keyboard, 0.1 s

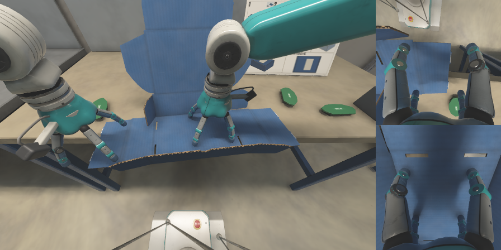R 65 293 240, 0 100 0, -62 0 -78, 126, tips 0 -73 123, 73 0 123, 0 73 123, -73 0 123. L -225 263 171, 0 100 0, -62 0 -78, 126, tips 0 73 123, 73 0 123, 0 -72 123, -73 0 123. Base. Head 0 50. Camera 1106, 0 77 64, 100 0 0

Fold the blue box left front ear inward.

R> x9 L> a1 s11
